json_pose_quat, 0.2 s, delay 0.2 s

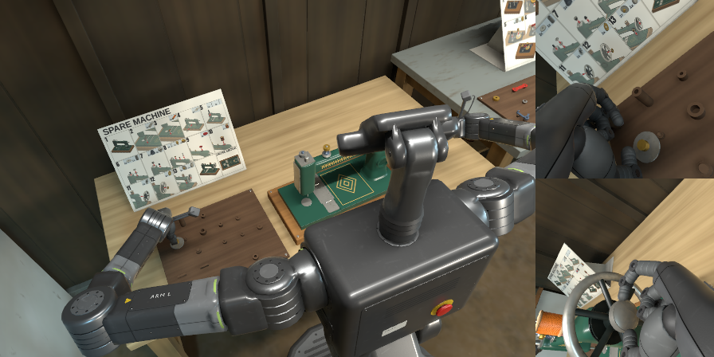R 451 -356 189, -5 100 0, 95 5 -31, 14, tips 4 27 107, 29 67 108, 6 45 70, -9 40 63, -21 40 56. L 478 400 57, 0 0 -100, -100 0 0, 15, tips 17 -26 106, 17 -69 107, 6 -43 74, -10 -40 66, -21 -39 60. Base. Camera -276 295 1036, 64 -18 -75, -36 -93 -8
{"right": {"position": [0.451, -0.356, 0.189], "rotation": [0.584, -0.561, -0.429, -0.400], "gripper": 0.014, "thumb": [0.004, 0.027, 0.107], "index": [0.029, 0.067, 0.108], "middle": [0.006, 0.045, 0.070], "ring": [-0.009, 0.040, 0.063], "little": [-0.021, 0.040, 0.056]}, "left": {"position": [0.478, 0.400, 0.057], "rotation": [0.001, 0.708, -0.706, 0.000], "gripper": 0.015, "thumb": [0.017, -0.026, 0.106], "index": [0.017, -0.069, 0.107], "middle": [0.006, -0.043, 0.074], "ring": [-0.010, -0.040, 0.066], "little": [-0.021, -0.039, 0.060]}, "base": [0.000, 0.000, 0.000]}

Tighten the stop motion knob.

{"right": {"position": [0.452, -0.356, 0.189], "rotation": [0.584, -0.562, -0.428, -0.400], "gripper": 0.003, "thumb": [0.017, 0.030, 0.105], "index": [0.019, 0.063, 0.105], "middle": [0.006, 0.045, 0.069], "ring": [-0.009, 0.040, 0.064]}, "left": {"position": [0.477, 0.400, 0.057], "rotation": [0.001, 0.708, -0.706, 0.001], "ring": [-0.010, -0.040, 0.065], "little": [-0.021, -0.039, 0.059]}}
